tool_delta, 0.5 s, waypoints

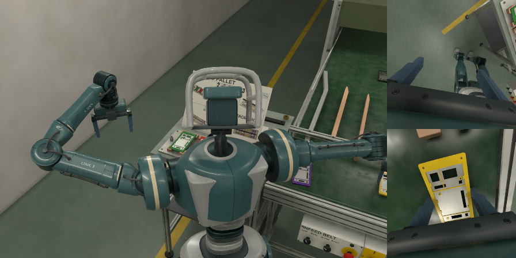R 824 1101 1054, 0 100 -2, 90 -1 -43, 75. L -304 790 1034, 0 100 -1, 96 0 27, 110. Base. Camera 1121, -1 60 80, 100 1 0

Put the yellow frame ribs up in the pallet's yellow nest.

R486439426500499499490 L500500500500501500500 B500500500
